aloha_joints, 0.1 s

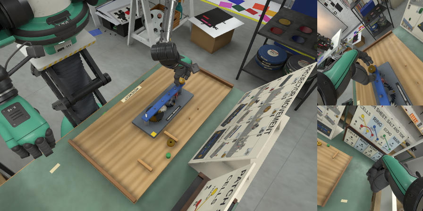R joints 93 66 -67 107 -108 82 -141, 532 -280 262, 0 0 -100, 100 0 0, 0, tips 21 44 80, 17 48 124, 6 44 75, -10 40 66, -22 38 59. L joints 107 32 -113 88 83 -107 151, 512 222 97, 1 0 -100, 15 -99 0, 35, tips 15 -22 124, 23 -71 125, 7 -71 125, -10 -40 66, -21 -39 60. Torso joints 275. Base. Camera 875 -282 724, -43 44 -79, 71 70 1
[1.865, 0.556, -1.965, 1.539, 1.448, -1.861, 2.641, 0.36, 0.015, -0.022, 0.124, 0.023, -0.071, 0.125, 0.007, -0.071, 0.125, -0.010, -0.040, 0.066, -0.021, -0.039, 0.060, 1.627, 1.160, -1.171, 1.876, -1.887, 1.424, -2.457, 0.00, 0.021, 0.044, 0.080, 0.017, 0.048, 0.124, 0.006, 0.044, 0.075, -0.010, 0.040, 0.066, -0.022, 0.038, 0.059, 0.275, 0.000, 0.000, 0.000]

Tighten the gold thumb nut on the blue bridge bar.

[1.895, 0.450, -2.064, 1.331, 1.714, -1.882, 2.874, 0.36, 0.015, -0.021, 0.124, 0.023, -0.072, 0.125, 0.006, -0.071, 0.125, -0.010, -0.040, 0.065, -0.021, -0.039, 0.060, 1.623, 1.161, -1.173, 1.878, -1.888, 1.420, -2.454, 0.00, 0.021, 0.044, 0.080, 0.017, 0.047, 0.125, 0.006, 0.044, 0.075, -0.010, 0.040, 0.066, -0.022, 0.038, 0.060, 0.277, 0.000, 0.000, 0.000]
